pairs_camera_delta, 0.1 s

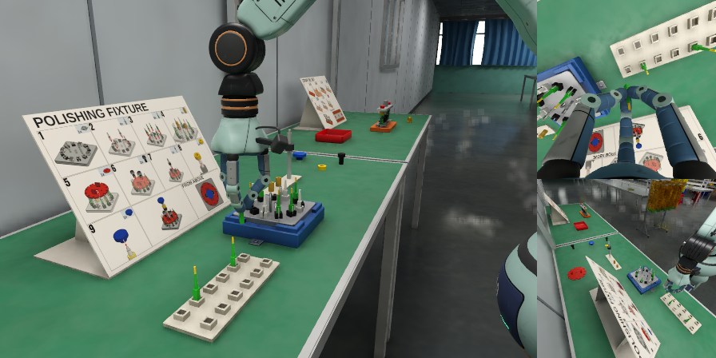R -46 40 678, 0 96 28, -97 7 -24, 1, tips 0 -7 146, 9 4 147, -9 4 147. Base. Camera 347, 0 -96 -29

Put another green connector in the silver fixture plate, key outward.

position x=+6 y=-18 z=+41 rotation rx=+0.2 ry=-9.1 rz=-2.7 grip=-1 thumb thumb_x=+0 thumb_y=+3 thumb_z=-1 index index_x=-5 index_y=-2 index_z=-3 middle middle_x=+5 middle_y=-2 middle_z=-3
